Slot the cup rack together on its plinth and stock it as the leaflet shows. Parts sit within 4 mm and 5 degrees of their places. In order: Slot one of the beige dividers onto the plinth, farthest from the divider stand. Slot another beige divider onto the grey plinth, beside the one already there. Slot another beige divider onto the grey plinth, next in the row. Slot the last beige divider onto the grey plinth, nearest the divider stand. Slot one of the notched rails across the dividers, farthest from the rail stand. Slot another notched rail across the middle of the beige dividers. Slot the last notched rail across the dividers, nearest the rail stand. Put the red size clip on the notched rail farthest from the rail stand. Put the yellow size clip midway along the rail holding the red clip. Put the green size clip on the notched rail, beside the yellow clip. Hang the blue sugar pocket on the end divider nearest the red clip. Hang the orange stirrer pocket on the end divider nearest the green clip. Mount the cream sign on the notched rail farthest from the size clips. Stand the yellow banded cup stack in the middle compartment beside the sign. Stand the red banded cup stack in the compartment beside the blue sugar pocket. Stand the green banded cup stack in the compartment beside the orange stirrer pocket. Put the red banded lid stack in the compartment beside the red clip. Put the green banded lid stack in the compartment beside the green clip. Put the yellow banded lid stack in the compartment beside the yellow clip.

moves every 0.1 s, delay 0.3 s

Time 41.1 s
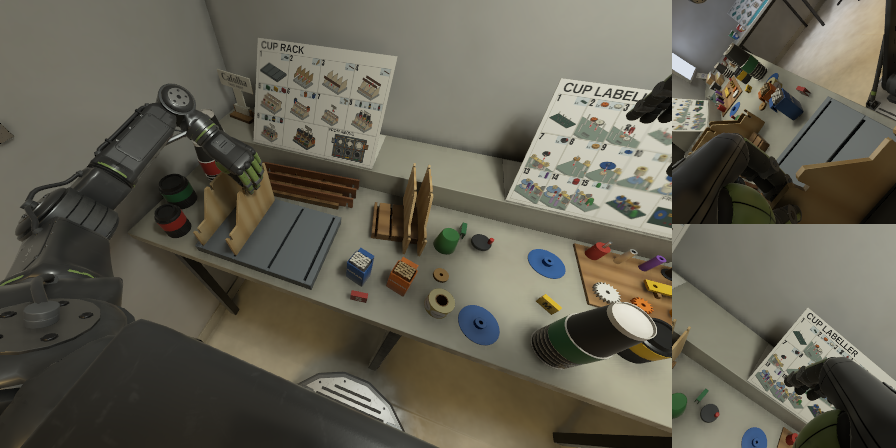C552 R599546315500600500534500594096t515488623i521606624m504606625r487607622l472604602e629548249 L448616365517598508415511552000t516460624i521445625m506447625r487450621l473450609e403579306 E520552

hold
L501499499500500500500
hold
hold
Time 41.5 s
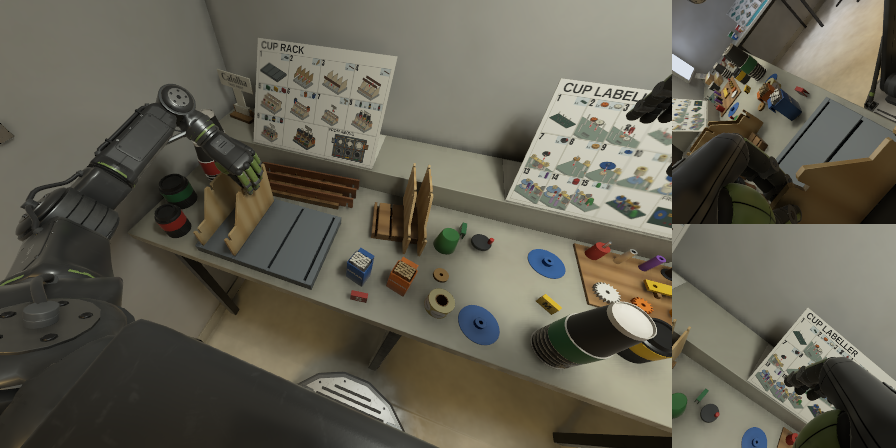C552 R599546315500600500534500594096t515488623i521606624m504606625r487607622l472604602e629548249 L448616365517598507415511552000t516460624i521445625m506447625r487450621l473450609e403579306 E520552

hold
hold
hold
L501498498t494467481m499509495
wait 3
